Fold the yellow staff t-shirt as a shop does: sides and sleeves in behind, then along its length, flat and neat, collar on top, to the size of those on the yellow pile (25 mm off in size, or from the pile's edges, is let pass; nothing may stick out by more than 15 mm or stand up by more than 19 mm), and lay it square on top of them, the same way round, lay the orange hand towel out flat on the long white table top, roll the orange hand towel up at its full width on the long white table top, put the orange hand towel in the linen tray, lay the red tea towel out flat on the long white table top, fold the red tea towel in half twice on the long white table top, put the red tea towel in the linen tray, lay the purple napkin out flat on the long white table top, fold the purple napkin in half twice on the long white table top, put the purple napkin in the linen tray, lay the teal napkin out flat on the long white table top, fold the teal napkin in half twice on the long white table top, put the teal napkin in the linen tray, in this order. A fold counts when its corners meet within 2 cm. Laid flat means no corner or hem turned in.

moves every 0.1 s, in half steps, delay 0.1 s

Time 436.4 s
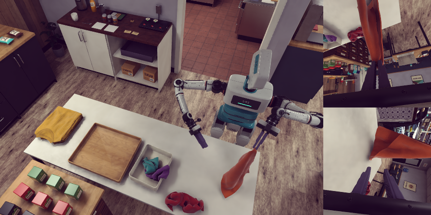C550 R585879461550542425523409465038e537832584 L647808420447558437577500436006e752794462

L500500500
hold
hold
hold
hold
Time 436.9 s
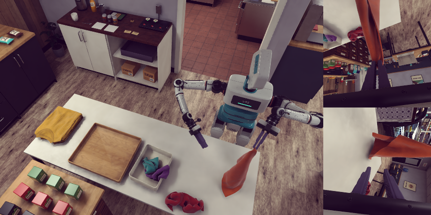C550 R585879461550542424523409465038e537832584 L647808420447557437577500436006e752794462

hold
hold
hold
hold
hold
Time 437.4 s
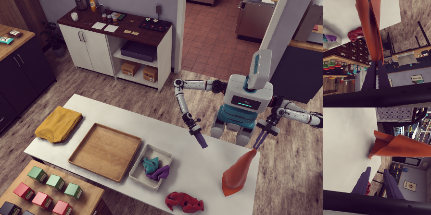C550 R585879461550542424523409465038e538832584 L647808420447557437577500436006e752794462

hold
hold
hold
hold
hold
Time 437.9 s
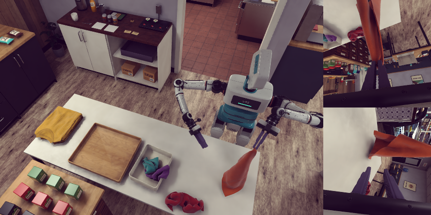C550 R585879461550542424523409465038e538832584 L647808420447557437577500436006e752794462

hold
hold
hold
hold
hold
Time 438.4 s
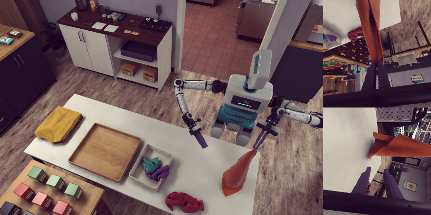C550 R585879461550542424523409465038e538832584 L647808420447557437577500436006e752794462

hold
hold
hold
hold
hold
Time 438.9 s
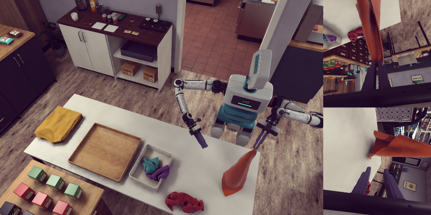C550 R585879461550542424523409465038e537832584 L647808420447557437577500436006e752794462

hold
hold
hold
hold
hold
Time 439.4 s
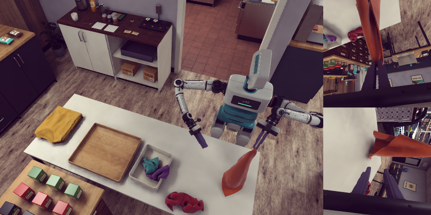C550 R585879461550542424523409465038e537832584 L647808420447557437577500436006e752794462

hold
hold
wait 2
L496486498506488504500e484480504
L492470496510476508500
L490464496510474510500
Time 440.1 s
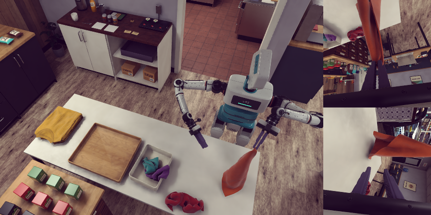C550 R585879461550542424523409465038e537832584 L646806419450558436580504441006e749790462

L490466496510474510500
L492466496510472510500
L492466496510472512500
L492464496510472512500
L492466496510472510500
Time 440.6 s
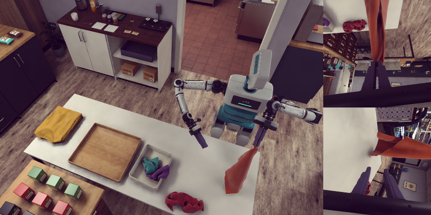C550 R585879461550542424523409465038e537832584 L644797418462561431592517464006e737782464

L490466498510472510500
L490468496510472512500
L494478496508474516500
L496490498506476518500
L498496498506478520500e490492506
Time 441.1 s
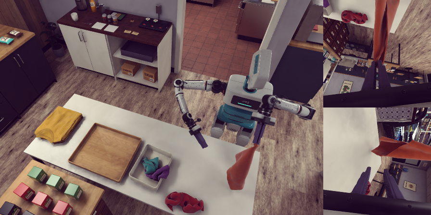C550 R585879461550542424523409465038e537832584 L642790418472564428595531491006e727777467

L496498498504478522500e494492506
L496498498504476522495
L496498498506476520500
L496498498506476520500
L496498498506476522500
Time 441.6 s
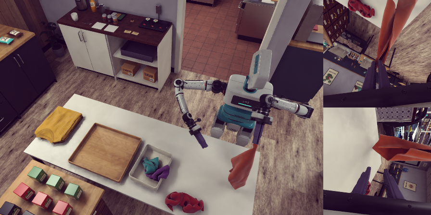C550 R585879461550542424523409465038e537832584 L641789418476563426586549514006e724776468

L498498500504478522500
L498498500504478520500
L496498498506476520500
L496498498506476522500
L496498500506476522500
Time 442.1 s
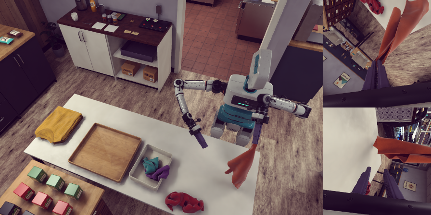C550 R585879461550542424523409465038e537832584 L639789417480563425569563535004e721776468

L496498500506476520500
L496498498506476520500
L496498498506478520500
L498498500502486512500
L500500500
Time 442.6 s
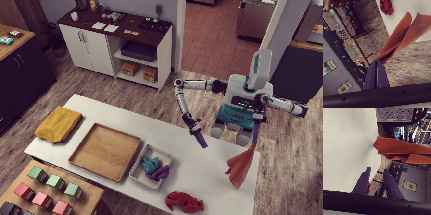C550 R585879461550542424523409465038e537832584 L638789417484564425547572552004e716775469

L500500500500500500500
hold
hold
hold
hold
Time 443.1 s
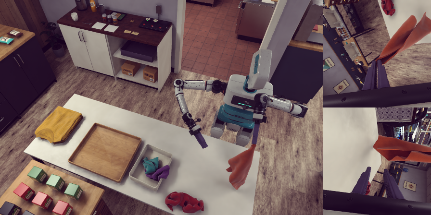C550 R585879461550542424523409465038e537832584 L638789417484564425546572552004e716775469

hold
hold
hold
hold
hold
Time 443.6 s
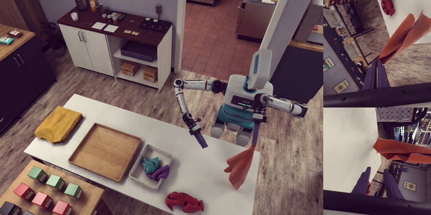C550 R585879461550542424523409465038e537832584 L638789417484564425546572552004e716775469

hold
hold
hold
hold
hold
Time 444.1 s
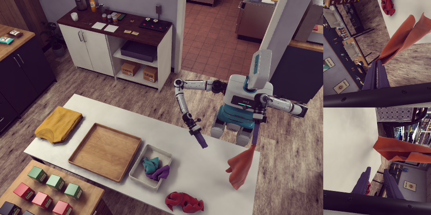C550 R585879461550542424523409465038e537832584 L638789417484564425546572552004e716775469

hold
hold
hold
hold
hold
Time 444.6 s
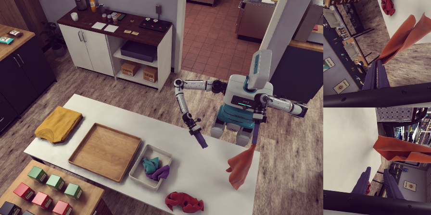C550 R585879461550542424523409465038e537832584 L638789417484564425546572552004e716775469

hold
hold
hold
hold
hold
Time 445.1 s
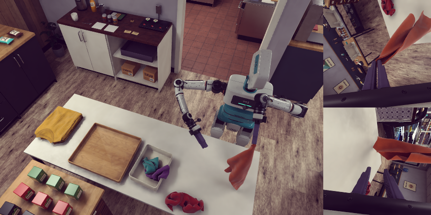C550 R585879461550542424523409465038e537832584 L638789417484564425546572552004e716775469

hold
hold
hold
hold
hold
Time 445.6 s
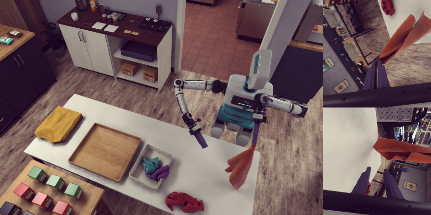C550 R585879461550542424523409465038e537832584 L638789417484564425546572552004e716775469

hold
hold
hold
hold
hold
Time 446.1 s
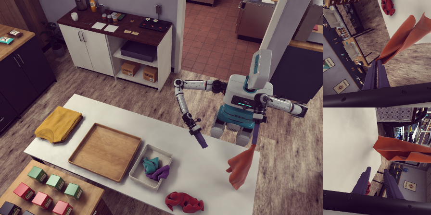C550 R585879461550542424523409465038e537832584 L638789417484564425546572552004e716775469

hold
hold
hold
hold
hold
hold
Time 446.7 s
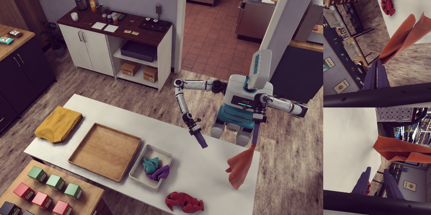C550 R585879461550542424523409465038e537832584 L638789417484564425546572552004e716775469

hold
hold
hold
hold
hold
R502500500500502498500
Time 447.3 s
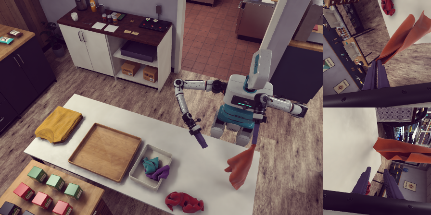C550 R585879461550542424523409465038e537832584 L638789417484564425546572552004e716775469

R510498496502510492500
R516494494502520484503
R518490494502522482500
R514492494502520484500
R512492494500514486500e496486492
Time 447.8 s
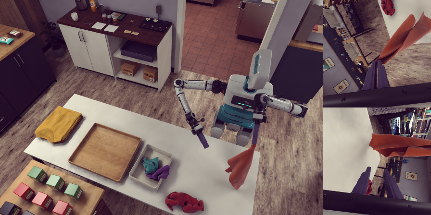C550 R588878460543537418506408461041e537831584 L638789417484564425546572552004e716775469

R508494498500508492496e498490496
R504498500500502498500e500506502 Le504494502
Re502514504
R500502500500500500506
Re502514506 Le498502500
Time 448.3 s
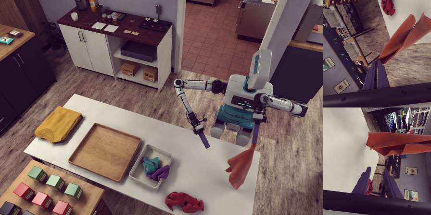C550 R590877459542535416501408462037e537832584 L638789417484564425547572552004e717775469

hold
Re504516506 Le500500498
hold
Re504516506
Re504520506
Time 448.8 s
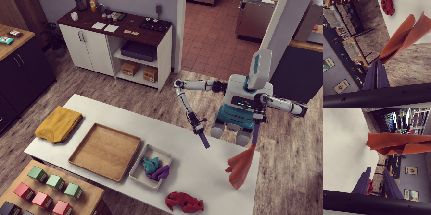C550 R590877459542535416502408462037e538836585 L638788417484564425546572552004e717775469

hold
Re504518506
Re506524508
Re506524508
Re506524506
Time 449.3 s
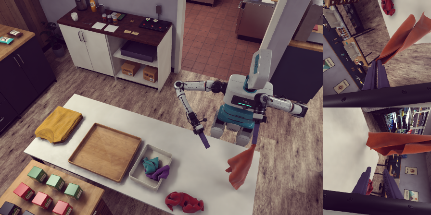C550 R590877459542535416501408462037e539841587 L638789417484564425546572552004e717775469

R502500500502504498503e506524506
R510496496502512490500e506524504
R518492494502518484500e512538502
R522490494500522480495
R520490494502524478494
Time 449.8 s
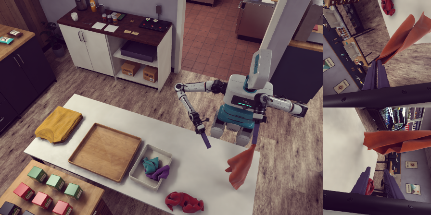C550 R593876458535532412487409461040e543852588 L638789417484564425546572552004e717775469

R516488492502526478500
R516490492502526478500
R518492492502526480500
R518490492502526480500
R518490492502526478500
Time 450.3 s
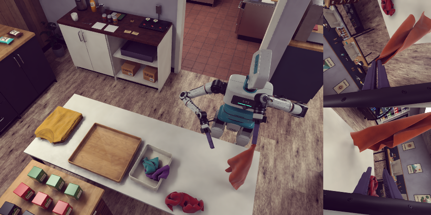C550 R598873456519528406460415466034e558877586 L638789417484564425546572552004e717775469

R520492494500524478503
R520490494496518480500
R520490492494512480500
R520492490492510478500
R520492490490510478495
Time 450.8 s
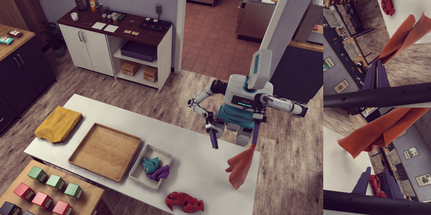C550 R603871454509522403438424478037e577893582 L638789417484564425546572552004e717775469

R520490490490510478500
R518490492492510478500
R518490492492510478506
R520492492490510478500
R520490490490510478500
